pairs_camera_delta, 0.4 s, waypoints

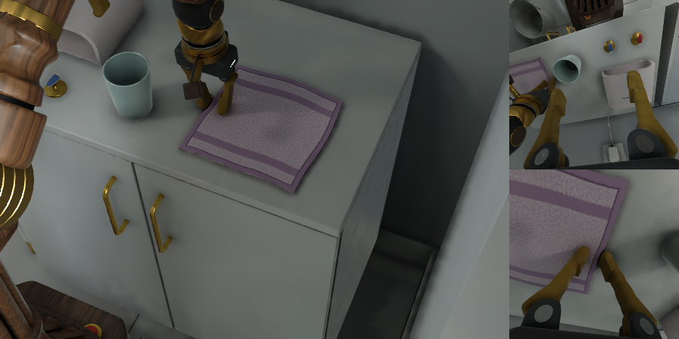R -66 -111 1232, 6 59 81, -90 -32 30, 19. L -272 -252 1100, 1 57 82, -91 -33 24, 100. Camera 962, -2 -57 -82

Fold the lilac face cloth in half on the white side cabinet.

R: position x=+3 y=+1 z=-1 grip=-9 | L: position x=+0 y=+0 z=+0 rotation rx=+0.0 ry=+0.0 rz=+0.0
